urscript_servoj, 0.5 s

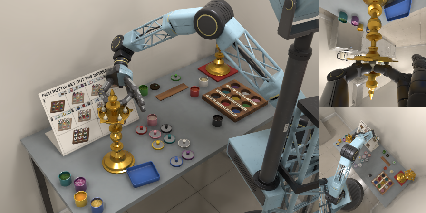R joints -40 46 1 79 53 93 138, 432 617 299, -82 36 -44, -40 -92 0, 0, tips 0 -14 158, 30 110 168, 0 10 160, -30 110 167. Torso joints 458. Base. Camera -792 842 1284, 74 -25 -63, -32 -95 0
servoj([-0.7021, 0.8057, 0.0169, 1.3796, 0.9335, 1.6249, 2.4046])
rq_move(254)
set_thumb([0.000, -0.014, 0.158])
set_index([0.030, 0.110, 0.168])
set_middle([0.000, 0.010, 0.160])
set_ring([-0.030, 0.110, 0.167])
set_torso([0.458])
set_base([0.000, 0.000, 0.0000])

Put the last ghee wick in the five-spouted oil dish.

rq_move(245)
set_thumb([0.000, -0.017, 0.158])
set_index([0.030, 0.109, 0.168])
set_middle([0.000, 0.013, 0.160])
set_ring([-0.030, 0.110, 0.168])
